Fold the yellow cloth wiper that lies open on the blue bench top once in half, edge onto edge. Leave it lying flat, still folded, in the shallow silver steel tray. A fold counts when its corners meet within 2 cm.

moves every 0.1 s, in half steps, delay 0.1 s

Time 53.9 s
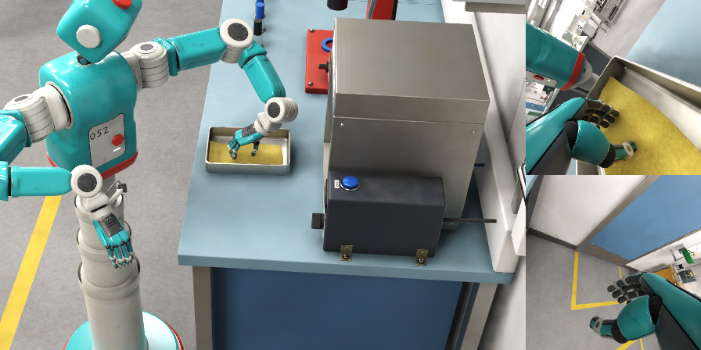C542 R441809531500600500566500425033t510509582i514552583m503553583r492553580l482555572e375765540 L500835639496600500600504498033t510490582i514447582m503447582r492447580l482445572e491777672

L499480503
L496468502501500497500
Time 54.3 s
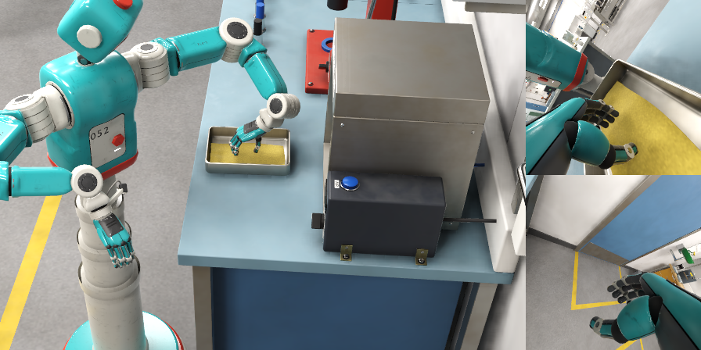C542 R441809531500600500566500425033t510509582i514552583m503553583r492553580l482555572e375765540 L500830639497600500600503498035t510492582i514447582m503447582r492447580l482445572e490777675

L484424500499500473500
L480416501500500466500
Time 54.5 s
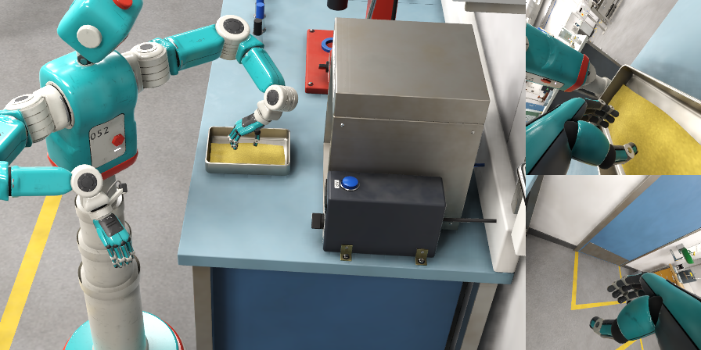C542 R441809531500600500566500425033t510509582i514552583m503553583r492553580l482555572e375765540 L500825639502600500600498498034t510492582i514447582m503447582r492447580l482445572e488776676

L480416501499500464500e477508521
L485430501499500469500
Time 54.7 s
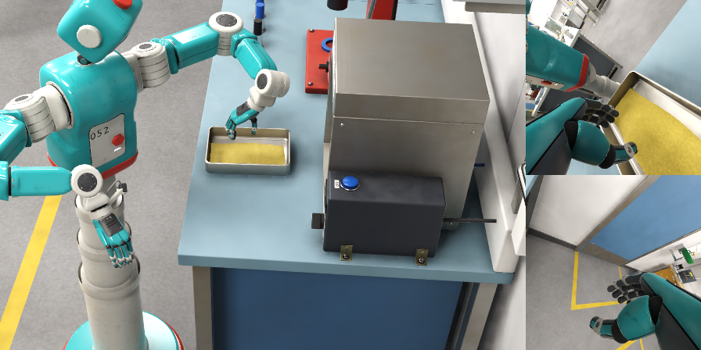C542 R441809531500600500566500425033t510509582i514552583m503553583r492553580l481555572e375765540 L498815639517598500598482498034t510491582i514447582m503447582r492447580l482445572e484777681

L489450501499500478500
L492472502501500488500
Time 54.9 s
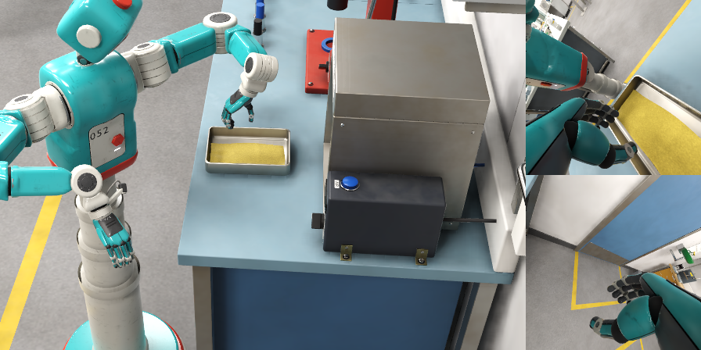C542 R441809531500600500566500425033t510509582i514552583m503553583r492553580l482555572e375765540 L497809639526597499597474498034t510491582i514447582m503447582r492447580l482445572e483778682

hold
hold
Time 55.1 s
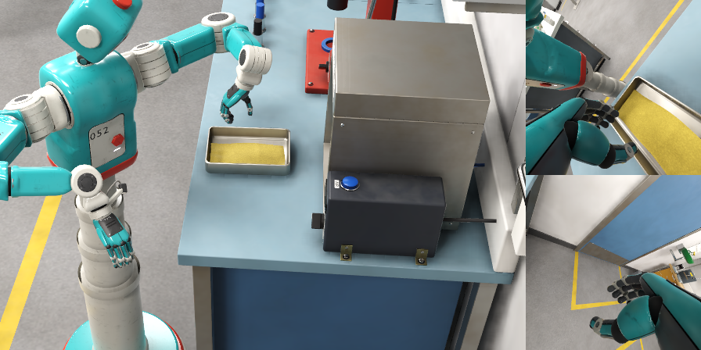C542 R441809531500600500566500425033t510509582i514552583m503553583r492553580l482555572e376765540 L496806639531595499595469498034t510491582i514447582m503447582r492447580l482445572e483778682

hold
hold
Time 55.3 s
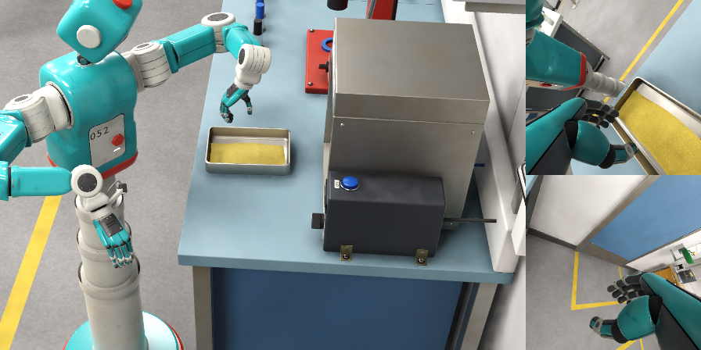C542 R441809531500600500566500425033t510509582i514552583m503553583r492553580l482555572e375765540 L496806639531595499595469498034t510491582i514447582m503447582r492447580l482445572e483778682

hold
hold
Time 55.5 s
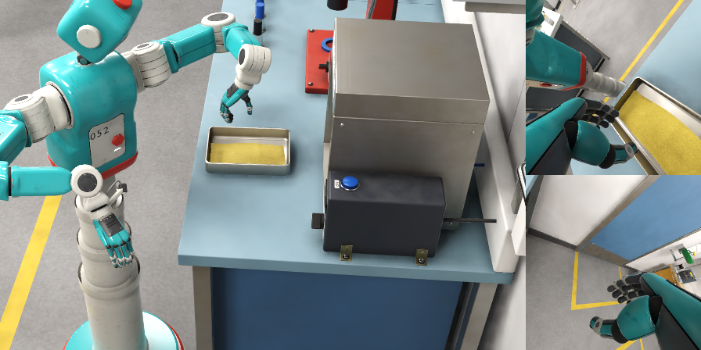C542 R441809531500600500566500425033t510509582i514552583m503553583r492553580l482555572e375765540 L496806639531595499595469498034t510491582i514447582m503447582r492447580l482445572e483778682

hold
hold
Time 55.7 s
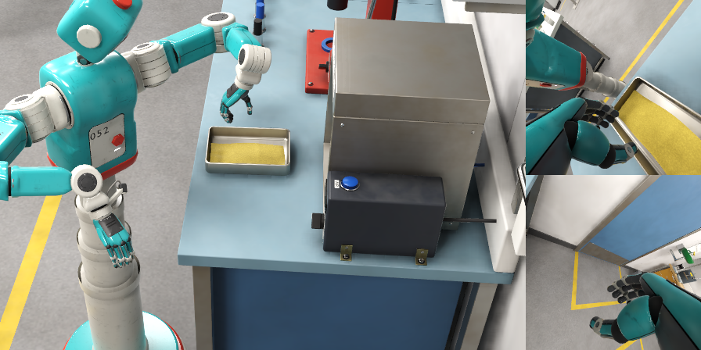C542 R441809531500600500566500425033t510509582i514552583m503553583r492553580l482555572e375765540 L496806639531595499595469498034t510491582i514447582m503447582r492447580l482445572e483778682

hold
hold
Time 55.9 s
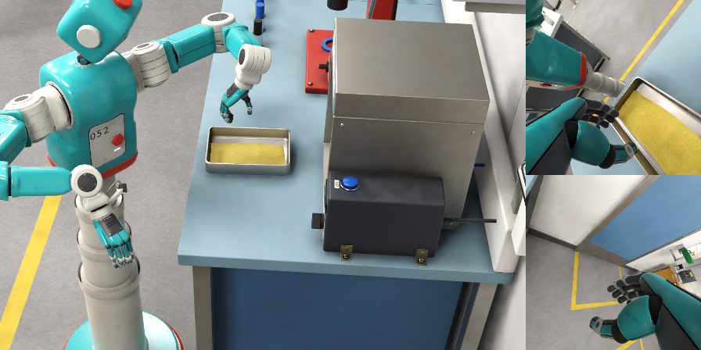C542 R441809531500600500566500425033t510509582i514552583m503553583r492553580l481555572e375765540 L496806639531595499595469498034t510491582i514447582m503447582r492447580l482445572e483778682

done
